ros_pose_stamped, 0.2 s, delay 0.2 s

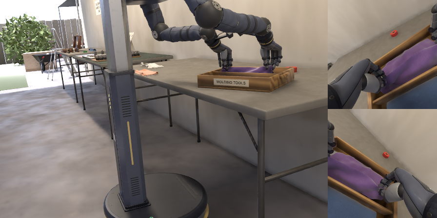R 517 -222 881, 7 12 -99, 86 50 12, 0, tips 16 44 122, 21 58 125, 4 56 125, -12 53 122, -27 54 109. L 416 -48 873, 13 0 -99, -85 -51 -11, 0, tips 15 -44 122, 21 -57 126, 4 -54 124, -12 -51 122, -27 -52 109. Base. Camera -383 -1414 1086, 30 92 -25, 94 -33 -8
right_pose: {position: {x: 0.5174, y: -0.2216, z: 0.8811}, orientation: {x: 0.493, y: 0.867, z: 0.070, w: 0.001}}
right_gripper: {position: 0.0000}
right_thumb: {thumb_x: 0.0160, thumb_y: 0.0437, thumb_z: 0.1219}
right_index: {index_x: 0.0208, index_y: 0.0577, index_z: 0.1252}
right_middle: {middle_x: 0.0043, middle_y: 0.0563, middle_z: 0.1246}
right_ring: {ring_x: -0.0124, ring_y: 0.0531, ring_z: 0.1219}
right_little: {little_x: -0.0273, little_y: 0.0543, little_z: 0.1093}
left_pose: {position: {x: 0.4156, y: -0.0481, z: 0.8726}, orientation: {x: -0.866, y: 0.496, z: -0.058, w: 0.033}}
left_gripper: {position: 0.0000}
left_thumb: {thumb_x: 0.0154, thumb_y: -0.0435, thumb_z: 0.1225}
left_index: {index_x: 0.0207, index_y: -0.0571, index_z: 0.1257}
left_middle: {middle_x: 0.0040, middle_y: -0.0544, middle_z: 0.1245}
left_ring: {ring_x: -0.0123, ring_y: -0.0506, ring_z: 0.1218}
left_little: {little_x: -0.0272, little_y: -0.0525, little_z: 0.1093}
base: {forward: 0.0000, left: 0.0000, turn_left: 0.000}

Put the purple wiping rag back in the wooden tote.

right_pose: {position: {x: 0.5432, y: -0.2065, z: 0.8630}, orientation: {x: 0.490, y: 0.866, z: 0.100, w: 0.017}}
right_thumb: {thumb_x: 0.0172, thumb_y: 0.0535, thumb_z: 0.1179}
right_index: {index_x: 0.0207, index_y: 0.0502, index_z: 0.1227}
right_middle: {middle_x: 0.0046, middle_y: 0.0538, middle_z: 0.1232}
right_ring: {ring_x: -0.0124, ring_y: 0.0530, ring_z: 0.1219}
right_little: {little_x: -0.0273, little_y: 0.0542, little_z: 0.1093}
left_pose: {position: {x: 0.4412, y: -0.0337, z: 0.8588}, orientation: {x: -0.862, y: 0.496, z: -0.078, w: 0.063}}
left_thumb: {thumb_x: 0.0164, thumb_y: -0.0553, thumb_z: 0.1176}
left_index: {index_x: 0.0201, index_y: -0.0469, index_z: 0.1217}
left_middle: {middle_x: 0.0043, middle_y: -0.0515, middle_z: 0.1231}
left_ring: {ring_x: -0.0123, ring_y: -0.0505, ring_z: 0.1218}
left_little: {little_x: -0.0272, little_y: -0.0524, little_z: 0.1093}
